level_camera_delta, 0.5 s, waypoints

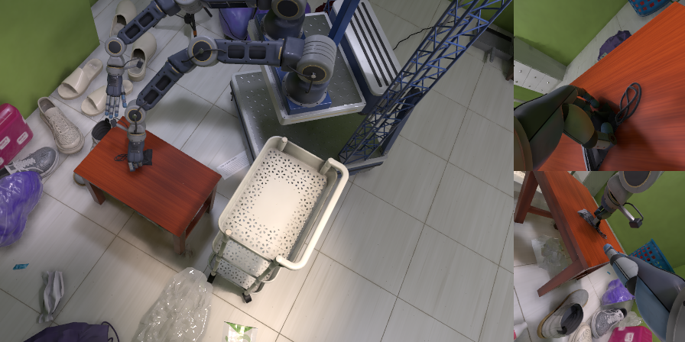R -307 1469 927, 1 99 -11, -8 -10 -99, 27, tips 47 87 62, 22 122 80, 4 131 84, -14 119 85. L -223 1494 681, 0 100 -1, -1 1 100, 21, tips 13 -16 90, 13 -63 92, 6 -36 62, -8 -34 56. Camera 1842, 14 90 41, 99 -16 0

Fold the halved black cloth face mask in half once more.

R500500500500500500499i500500500m500500501r500502497 L501503501506500500501t501501502i500499499m500500500r500500499
